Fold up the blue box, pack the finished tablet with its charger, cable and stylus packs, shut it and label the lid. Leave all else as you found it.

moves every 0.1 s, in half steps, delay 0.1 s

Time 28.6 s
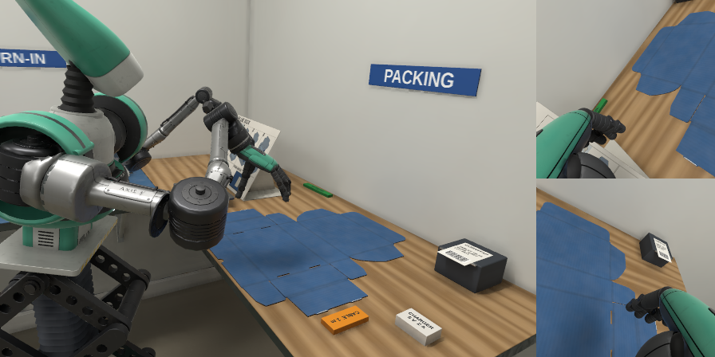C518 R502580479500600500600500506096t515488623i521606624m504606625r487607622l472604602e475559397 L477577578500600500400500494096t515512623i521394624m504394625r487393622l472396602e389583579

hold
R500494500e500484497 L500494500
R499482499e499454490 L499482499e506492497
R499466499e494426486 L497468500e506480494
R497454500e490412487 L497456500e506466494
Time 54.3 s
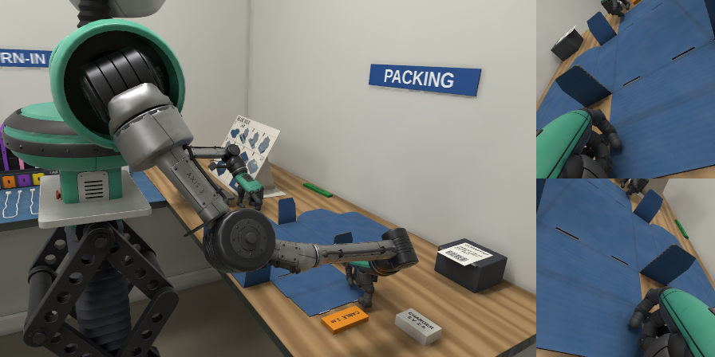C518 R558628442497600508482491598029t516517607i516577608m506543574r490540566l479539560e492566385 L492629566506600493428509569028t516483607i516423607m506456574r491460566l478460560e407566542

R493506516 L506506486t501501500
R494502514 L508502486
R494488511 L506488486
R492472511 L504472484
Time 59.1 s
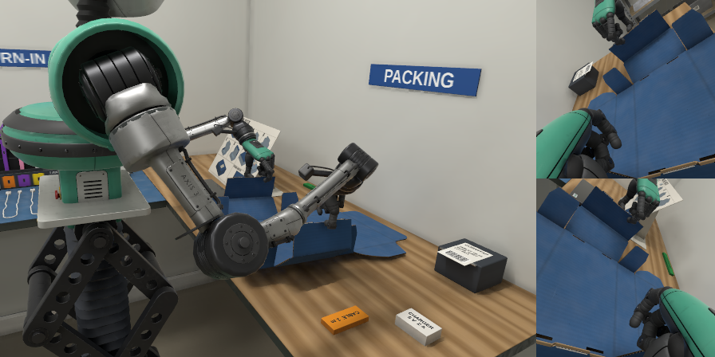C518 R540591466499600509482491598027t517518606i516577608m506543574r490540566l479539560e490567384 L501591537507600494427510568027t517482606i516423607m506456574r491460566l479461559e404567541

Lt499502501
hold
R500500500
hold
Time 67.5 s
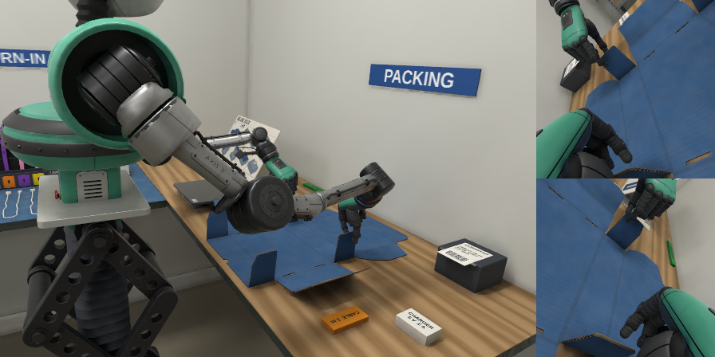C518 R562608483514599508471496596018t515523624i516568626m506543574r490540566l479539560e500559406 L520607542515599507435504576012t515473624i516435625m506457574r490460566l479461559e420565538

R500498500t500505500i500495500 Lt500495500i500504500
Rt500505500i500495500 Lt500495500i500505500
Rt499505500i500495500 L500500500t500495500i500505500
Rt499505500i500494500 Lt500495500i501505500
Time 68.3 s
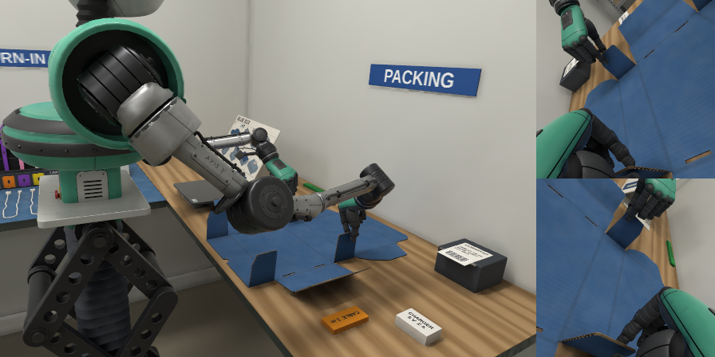C518 R563608483514599508471496596000t515535625i516555626m506543574r490540566l479539560e500559406 L520607542515599507435504576000t515463625i516444626m506457574r490460566l478461560e420565538

Rt500505500 Lt500496498i501506498
R499500499t501508497i501492497m500500499 Lt502481492i504519491m500500498r500500498l501500498
Rt503523490i504478490m500500497r500501498l500501498 Lt504468483i506530482m500500497r500500497
R500500497t505535481i507466480r500500497l501500497 Lt506461478i508533477m500500497l501500497
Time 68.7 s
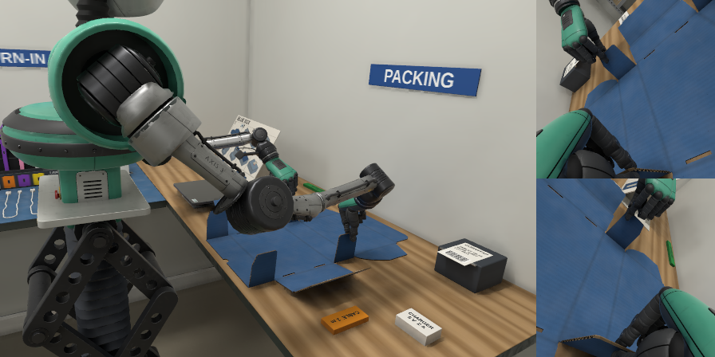C518 R563608483514599508471496596000t515537625i517551625m506544574r490540566l479539560e500559406 L520607542515599507435504576000t515462625i517449626m506456574r490460566l479461559e420565538

Rt506539479i508465478m500500497r500500497l501500497 Lt506463479i507533478m500500497r500500497
Rt506539479i508464477m500500497r500500497l501500497 Lm500500497r500500497l501500498
Rm500500497r500500497 Lm500500497l501500498
R499498499500500497500t506537480i508466478m500500497r500500497l500500498 L496500499501500499500t506465481i507533480m500500497r500500497l500500498
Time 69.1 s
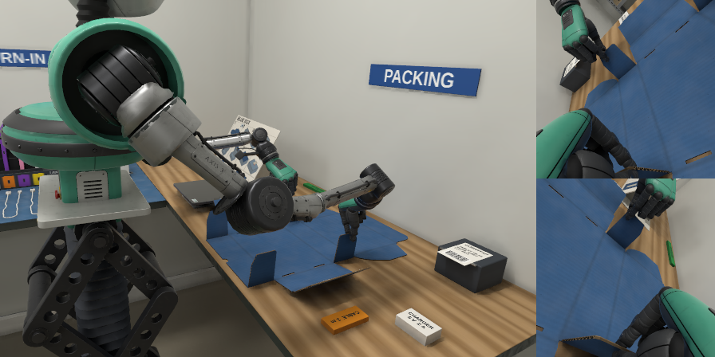C518 R563608483514599509471496596000t514538624i517549625m506544570r490540562l479539556e500559406 L520607542515599507435505576000t515460624i517449625m506456570r490460562l479461556e420565538

R493496496504500493500t506536481i507467480m500500497r500500497l500500498 L493504496504500493500t506466482i507532481m500500497l500500498
R487494493507500487500 L487506493508500486500
R483492489510500482500t506535482i507468481m500500497r500501497l500501498 L483506492510500482500t506468483i507531481m500500497r500499497l500499498
R482492487513500476500m500500497l500501498 L479508490513500479500m500500497
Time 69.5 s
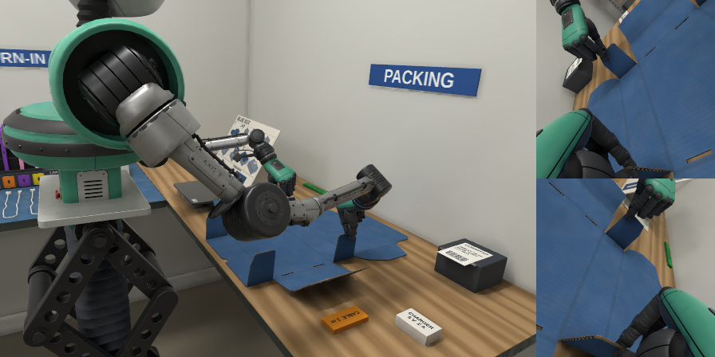C518 R562608482519598511471495596000t514538624i517549625m506544567r490540559l479540554e498562402 L519608541521597510435506576000t514459624i517448625m506456566r490460559l479461554e416566537

R479492487515500473500 L476508487514500474500i507531482m500499498
R474496486515500470500t506534482i507469481m500501498r500501499l500501499 L474510486517500472500m500499498r500499499l500499499
R472500486517500469500 L472514486517500469500
R469502483515500473500 L470516485515500473500
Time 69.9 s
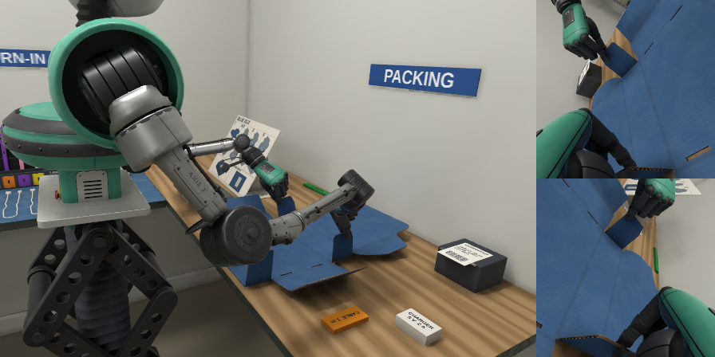C518 R558606480537591521470491595000t514538624i517549625m506544564r490541557l478541552e489569392 L516608539538590519436510576000t514459624i517448625m506455563r490459557l478459552e403571535

R466500483508500483500t506534483i507469482r499502499 L470518485511500483500t507469484r500499499l500499499
R465502482 L470524485506500491500
R462508485499500504500 L470530482504502496500
R459514485494500511500 L470536479t504483494i503516493e467508479
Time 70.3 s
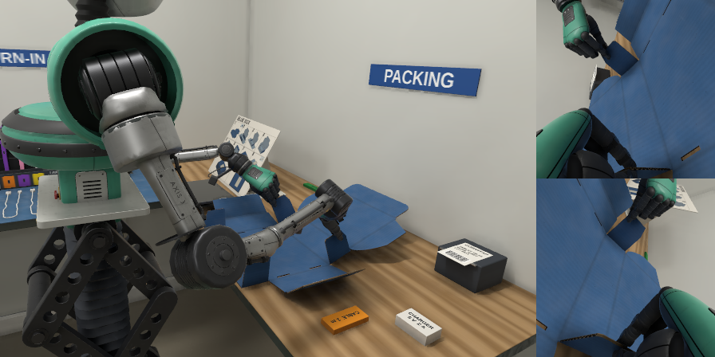C518 R552605476549583527468488594000t514539624i517550625m506545563r490543556l478541551e480573382 L511609537551582527438514577000t513459623i517448625m506455563r490458556l478458551e392573532

R456522485490500516500 L472542477t501500500i500501500l500501501
R465524487492498514500 L479538485t501501500i500499500
Ri507467481 L491524492499500501500t502502500i500498500
Lt502502500
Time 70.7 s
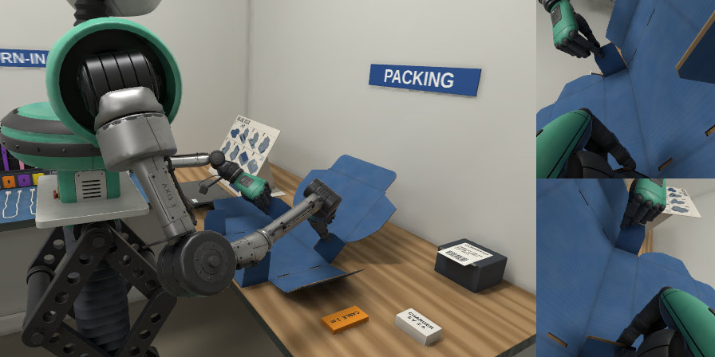C518 R543606473543587524469489594000t512540624i517551625m506545563r490543556l478541551e477573378 L505614533552581527439513578000t512461624i516447626m506455563r490458556l478459551e385574529

R499516499496500504500 Lt501502500i500498500
Rt510531484 Lt501508500i499491500m500501504r500501502l501501502
Lt501513500i498485500r500502506l501501503
Lm500501508r500501505
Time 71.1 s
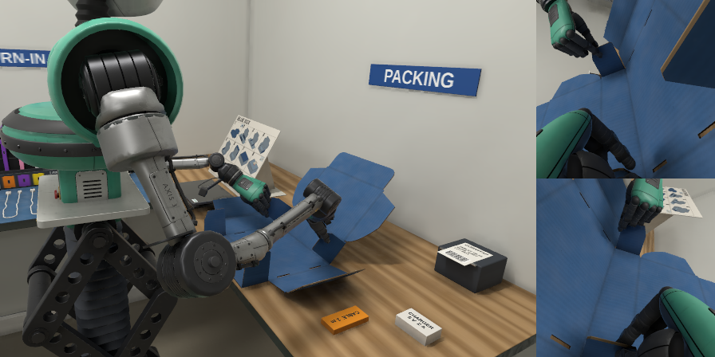C518 R543607473543587524469489595000t512540623i517551625m506545563r490543556l478541551e477573378 L505615532552581527439514578000t513465624i516444625m506456563r490458556l478459552e385574529

Li499492500l501501505
L504500501t501503501m500499504r500500502
Lm500500502r500500502l500501504
Lm500500502r500500502l500500502
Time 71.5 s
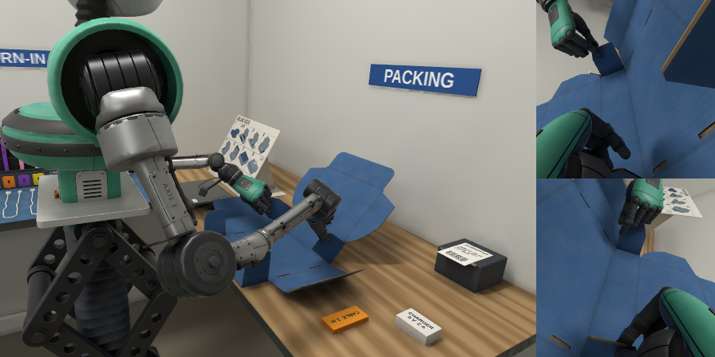C518 R543607473542587524469489595000t512540623i517551625m506545563r490543556l478541551e477573378 L505615533552581527439514578017t514476624i515430625m506457571r490459562l479461557e385574529

Rt511531484 Lm500500502r500500502
Lm500500502r500500502
Rt511529485i507469483 Lr500500502
Rt511526488i506473486
R497518497496500504500t511523490i505476488 L499494499
R489524494492500514500t510521491i504477489 L482464490497500506500
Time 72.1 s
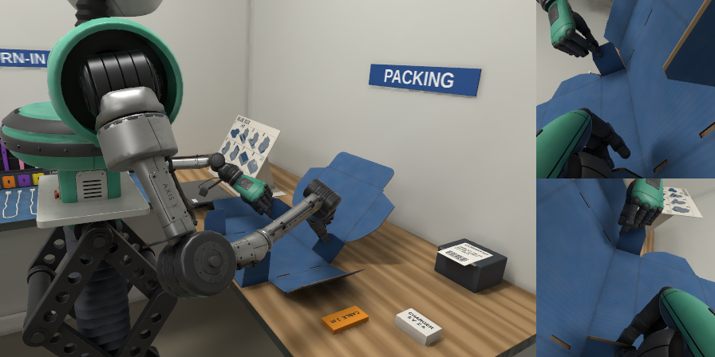C518 R543607473542587524469489595000t513540623i517551626m506545563r490543556l478541551e477573378 L505615533552581527439514578018t515477625i515430625m507457574r490459566l479461559e386574529

R477532492486498523500t510520492i504478490 L462432482493500513500
R476538490483498528500t510519493i504479491 L440430469489500523500
R480540489483500528500t509518493i503480491 L428448459486500528500
R484538490486500526500t508518493 L421466458485500530500e462486507
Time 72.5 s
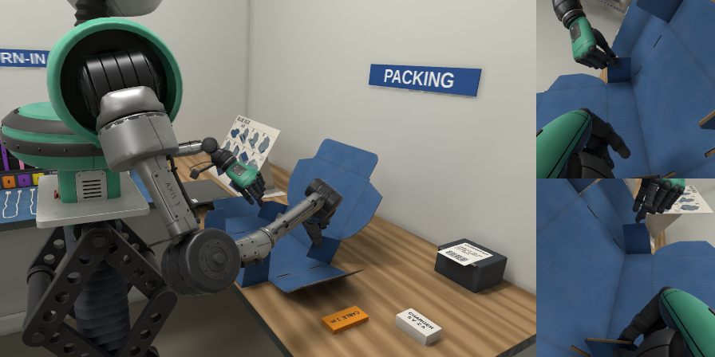C518 R538610472530594517470492595000t515539624i517551626m506545563r490543556l478541551e479572379 L495604528543587522437511577018t515477625i515430625m507457574r490459566l479461559e381572531

R487540490489500520500i503482492 L418476458483500531500e462486504
R494528494t506519493 L416480456482500533500e463484506
R500518497496500504500 L421480458483500531500e469484509
Rt504518493 L449488472487500521500
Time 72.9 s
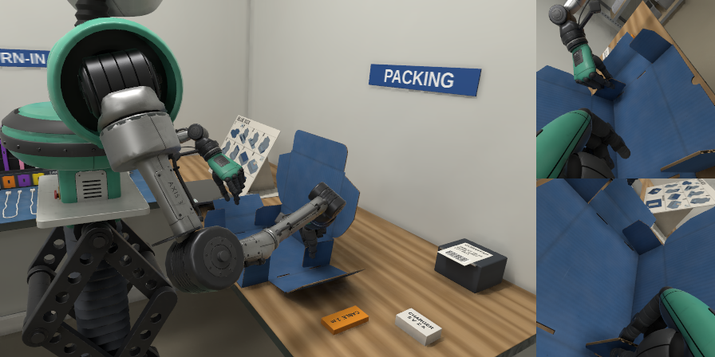C518 R535615470520597512471494595000t517539624i518551626m506545563r490543556l478541551e480572381 L477599518524596512435507576018t515477625i515430625m507457574r490459566l479461559e373569533

hold
L499500499499500504500
hold
hold
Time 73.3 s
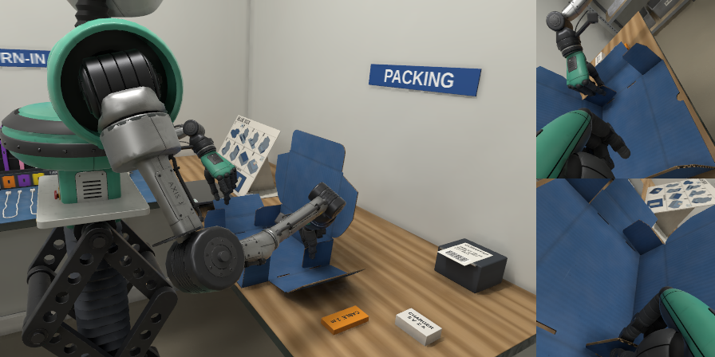C518 R535615470520597511471495595000t517539624i518551625m506545563r490543556l478541551e480572381 L472597516517598508435505576018t515477625i515430625m507457574r490459566l479461559e370568533

L497520500501502496500t500496500i500503500
L494538497504502490500t500494500i500505500
L492548497507504487500t500494500i500505500
L493542496507504487500t500494500i500505500
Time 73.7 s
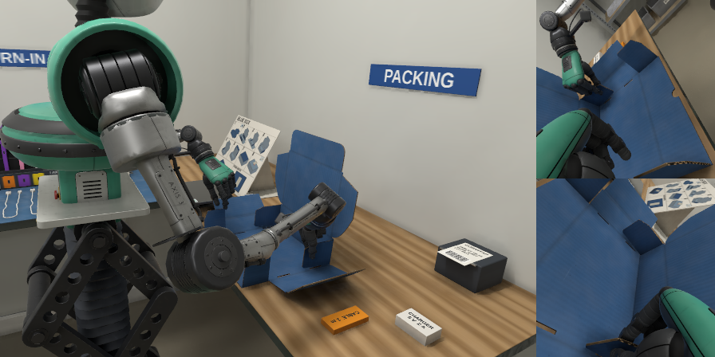C518 R535615470520597511471495595000t517539624i518551625m506545563r490543556l478541551e480572381 L472602515521597510436506577012t515472625i515433626m507457574r490459566l479461559e367567532

L497528497t500495500i501505500
L501512499t500495500i501506500
Lt500494500i501506500
Lt500494500i500505500
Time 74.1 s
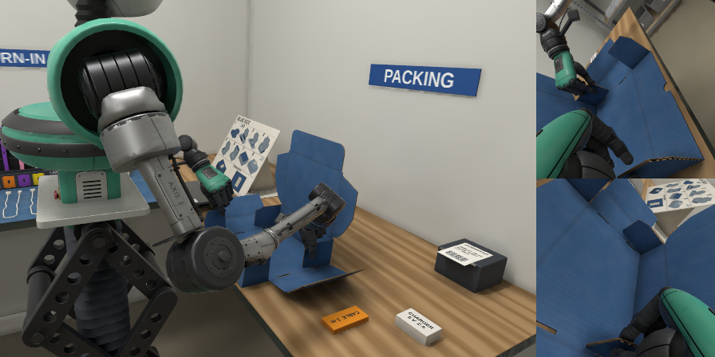C518 R535615470520597511471495595000t517539624i518551625m506545563r490543556l478541551e480572381 L471607515526596512438507578003t515466625i516440626m507457574r490459566l479461559e363567530

Rt502518493 Lt500494500i500506500
Lt500494500i501506500
Lt500495499i501506499
Lt501485494i502514494m500500499r500500499
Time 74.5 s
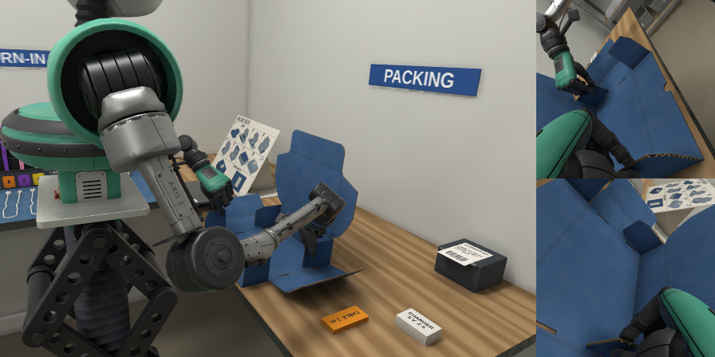C518 R535615470520597511471495595000t517539624i518551625m506545563r490543556l478541551e480572381 L471607515526596512438507578000t515460625i516445626m507457574r490459566l479461559e363567530

Lt503471486i505526486m500500497r500500497l500500497
L501506499t505463479i507534479l501500497
L504510499t505465481i507533480m500500497r500500497
L510506504497500508500t506466482i507532481m500500497r500500497l501499498
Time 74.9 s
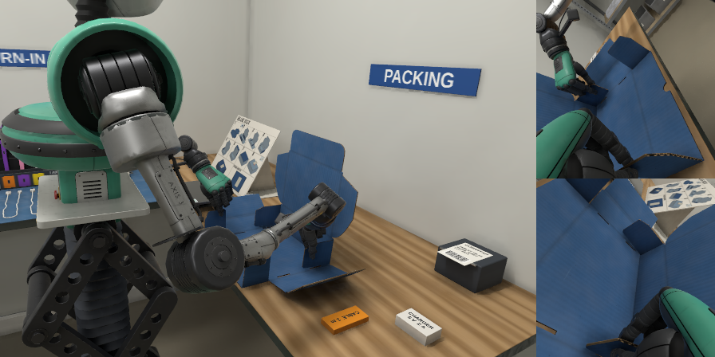C518 R535615470520597511471495595000t517539624i518551625m506545563r490543556l478541551e480572381 L471608515526596512438507578000t514458624i517447625m507457571r490459563l479461557e363567530

L517504508492500517500t506467482m500500497l501499498
L521502513489500523500m500500497r500500497l500500498
L523504514489500523500i507531482m500500497l500500498
L524504515489500526500t506468483m500500497r500499497l500500498
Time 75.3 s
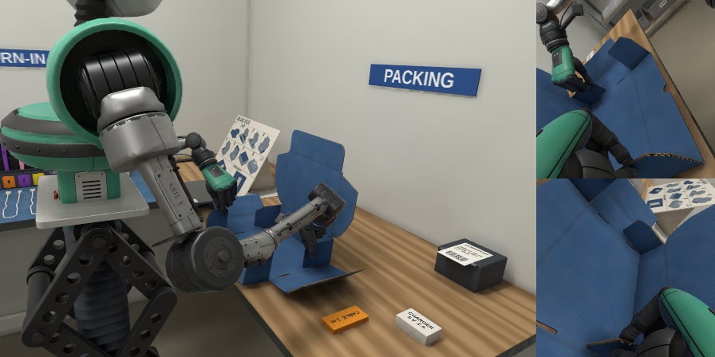C518 R535615470520597511471495595000t517539624i518551625m506545563r490543556l478541551e480572381 L473607515515599506437505578000t515458624i516447625m507457567r490459560l479460554e370569532

L526506517487500527500
L530506518486500528500m500499497r499499498l500499498
L533508521486500528500
L534510520492498520500
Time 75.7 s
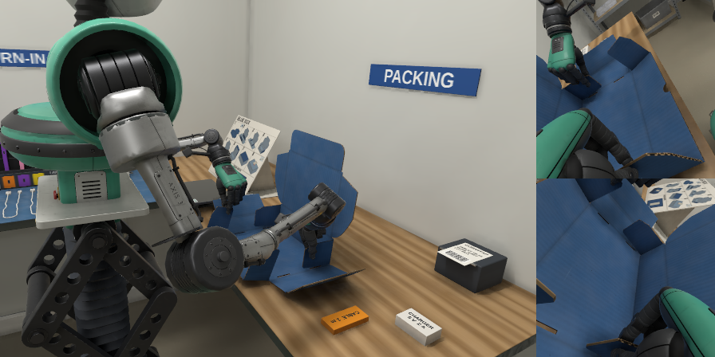C518 R535615470520597511471495595000t517539624i518551626m506545563r490543556l478541551e480572381 L477607518497600497437501578000t515458624i516447625m507456564r490458557l479459552e383570536

L534510520m500499499r500499499l500499499
R504506501 L533514518499500501500
L533520518497500497500
L530528518496498490500
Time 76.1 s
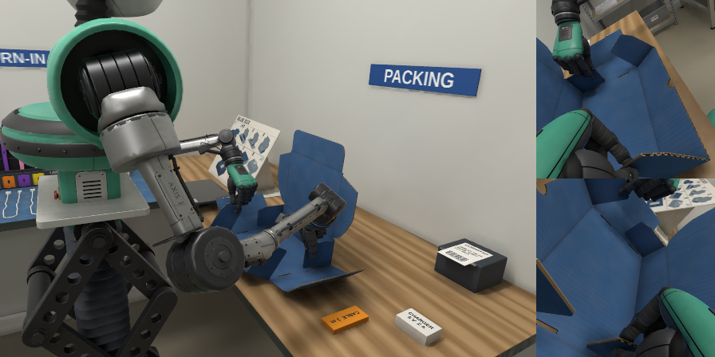C518 R535615470520597511471495595000t517539624i518551625m506545563r490543556l478541551e480572381 L484608521491599493437500578000t515458624i516447625m507455563r490458556l478458551e393570537

L527532518493498484500
L524536515489498483500
L524540513489498483500
L520542511490498484500
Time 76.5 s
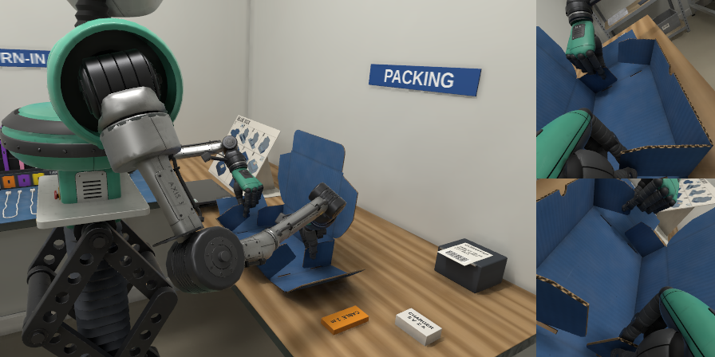C518 R535615470520597511471495596000t517539624i518551625m506545563r490543556l478541551e480572381 L490612524502599486436512576000t513457624i516447625m507455563r490458556l478458551e396571536

L516542510490498484500
L514546506490498484500
L513546501491500486500t510469484i507530483r500499500
L506536500
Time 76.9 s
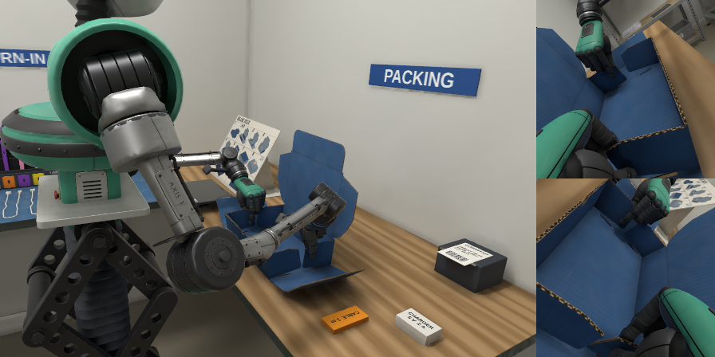C518 R535615470520597511471495595000t517539624i518551625m506545563r490543556l478541551e480572381 L494619525513597479437524574000t513457624i517447625m507454563r490458556l478458551e396573532

L500526500500500497500t505469483i506531482
hold
hold
hold
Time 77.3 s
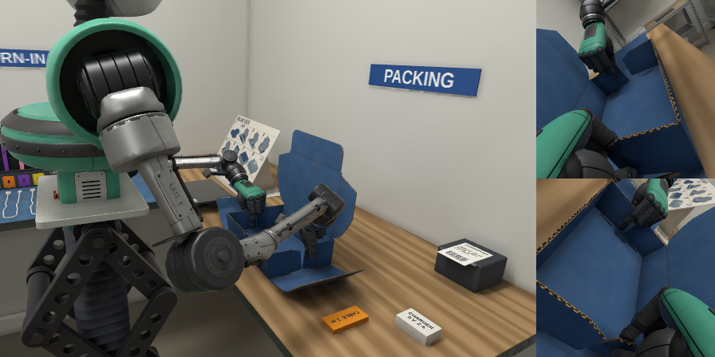C518 R535616470520597511471495595000t517539624i518551625m506545563r490543556l478541551e480572381 L495620525515596477438527574000t514456623i517446625m507454563r490457556l479458550e397574531

R506504500t501511496i501489496
R506502497t500502499i500498499
Rt500499500i500501500
R504496501t500499500i500502500
R503462497t501500499i500504500e503496497
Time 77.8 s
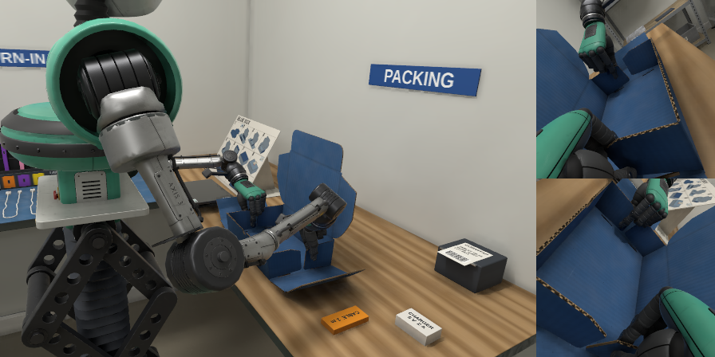C518 R535615469520597511471495595000t516536625i518550625m506545563r490543556l478541551e480572381 L495620525515596478438527574000t514456623i517446625m507454563r490457556l479458550e397574531

R500424489503500503500t501505499i500499500e507492487
R500418472510498510500t501501499i500505500e504488473
R500438455518496515500t501502500m500500501r500500501l500500501 L497524500
R503462446523494520500t499494500i498511500m500499505r500498504
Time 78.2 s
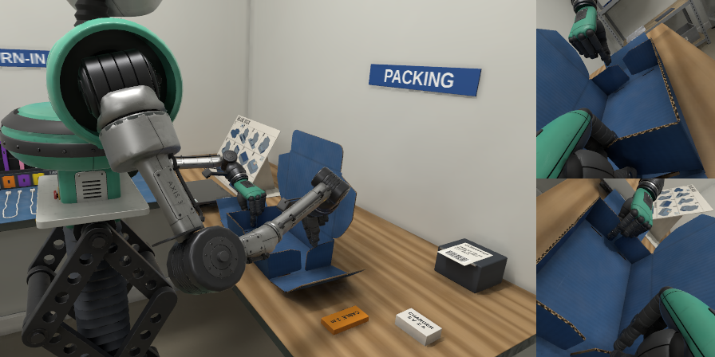C518 R535603466517598514471491595000t517537624i518551625m506545563r490543556l478541551e481571378 L495620525515596478438527574000t514456623i517446625m507454563r490457556l479458550e397574531

R503478443526494523500t499497500i499506500m500498507r500499503l501498505
R504484442528494523500t498492500i498508500m500499507r500498506l501499503
R504484442528494523500t499496500i499503500m500501504l501498504
R504484442527494521500t499495500i499505500m500501503r500500504l501498503
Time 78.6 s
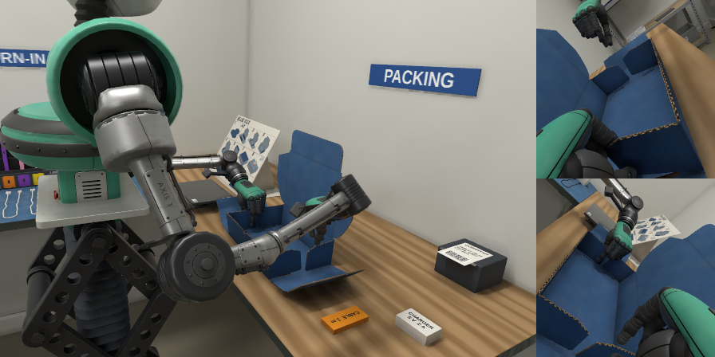C518 R534597455503595532469470590004t516532624i516560625m506543570r490541560l478540555e478570370 L495620524515596478438527574000t514456623i517446625m507454563r490457556l479458550e397574531

R504484442527494521500t500499500m500500502r500500502l501499503
R503484443528494523500m500500502r500500502
R504484448526494523500m500500502r500500502
R503492469516496513500l500500501
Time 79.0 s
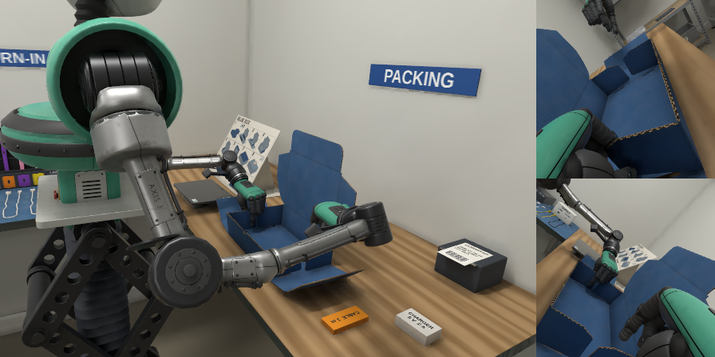C518 R534592443488585551472448581011t515529624i516564625m506544573r490540565l479539558e475570367 L495620524515596478438527574000t514456623i517446625m507454563r490457556l478458550e397574531

R503498489506498506500
hold
hold
hold
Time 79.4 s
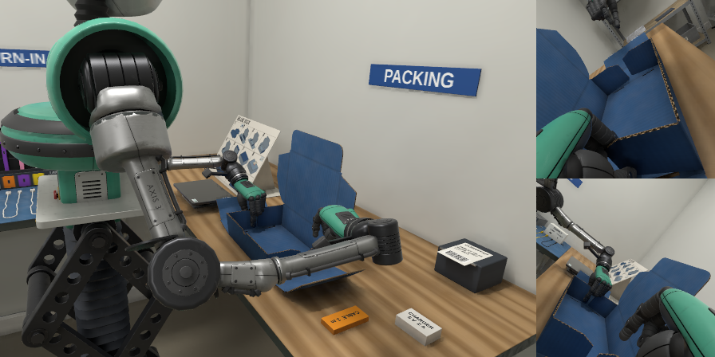C518 R534591439482580557474440576011t515529624i515565625m507544574r490540566l479539559e475569367 L495620524515596478438527574000t514456623i517446625m507454563r490457556l478458550e397574531

hold
R504502504
R506502506
hold
hold
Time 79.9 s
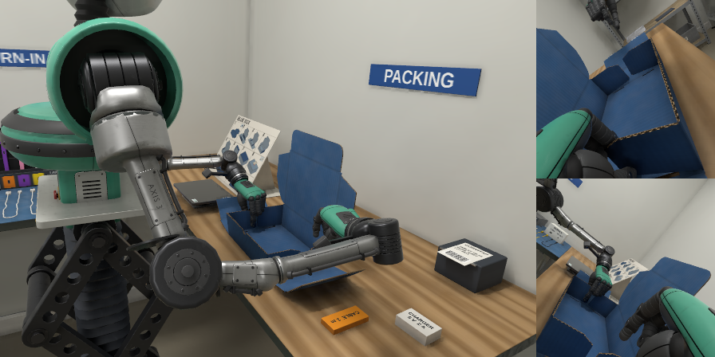C518 R534591439482580557474440576011t515529624i515565625m507544574r490541566l479539559e475569368 L495620524515596478438527574000t514456623i517446625m507454563r490457556l479458550e397574531

hold
Rt500499500i500501500
Rt499492502i500511503m499500508r500499504l500500501
Rt499478502i501524502m498507529r500499522l501498513
Rt500467500i503533499m497534546r498523548l499508536
Rt501468497i504528496m497554539r496554550l494539547
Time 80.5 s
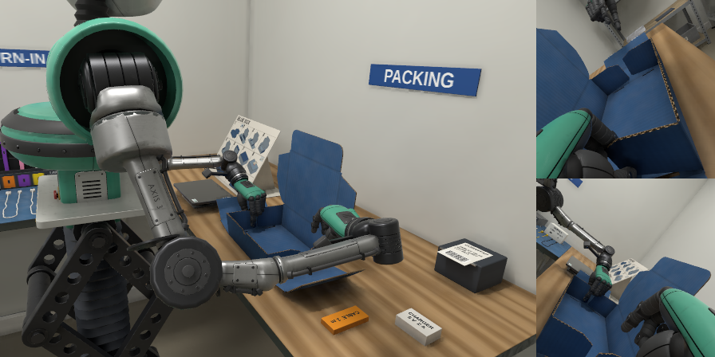C518 R534591439482580557474440576035t514514627i516583628m505546595r490538581l479536568e475569368 L495620524515596478438527574000t514456623i517446625m507454563r490457556l478458550e397574531

Ri505517497m500549520r498564530l491560530
Rm501529504r500539507l494555505
Rm501514500r501519498l499527495
R503502503r500508499l501510496
